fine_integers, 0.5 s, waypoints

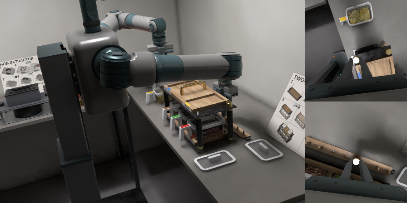R 642 72 48, 0 0 -100, 21 -98 0, 27. L 414 314 245, -1 0 -100, 99 -14 -1, 27. Base. Camera -117 -1295 820, 25 89 -39, 94 -32 -12
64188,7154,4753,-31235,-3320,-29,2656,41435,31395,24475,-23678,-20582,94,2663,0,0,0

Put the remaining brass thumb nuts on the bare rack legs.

62997,6152,22588,-31110,-4253,-63,91,41402,31388,24526,-23682,-20584,86,105,-7,-2,2
